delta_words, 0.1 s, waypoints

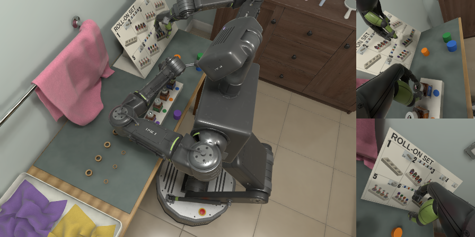R -19 854 953, 0 100 -1, -77 1 64, 33, tips 15 23 124, 23 71 125, 6 71 125, -10 41 66, -21 39 60. L 23 948 757, 0 100 -2, 26 -2 -96, 12, tips 17 -28 124, 17 -63 125, 6 -45 62, -10 -43 56, -22 -42 50. Base. Camera 1836, 5 87 49, 100 -6 0

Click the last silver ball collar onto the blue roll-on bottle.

R right 0 ccw 1 open 1t500500500i500500500m500500501r500500500l500499500 L right 1 up 4 close 12t503477492i502522491r500500500l501501501 B499500500
